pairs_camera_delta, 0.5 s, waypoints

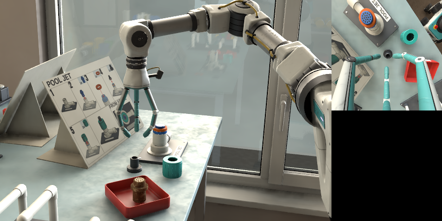R -88 65 1441, -1 95 32, 7 32 -95, 43, tips 0 -28 199, 24 14 199, -24 14 200. Base. Camera 638, 2 -95 -31

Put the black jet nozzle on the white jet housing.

position x=-8 y=+60 z=+9 rotation rx=-0.3 ry=-0.1 rz=+0.2 grip=+1 thumb thumb_x=+0 thumb_y=+0 thumb_z=+0 index index_x=+0 index_y=+0 index_z=+0 middle middle_x=+0 middle_y=+0 middle_z=+0 | base forward=+0 left=+0 turn_left=+0.0
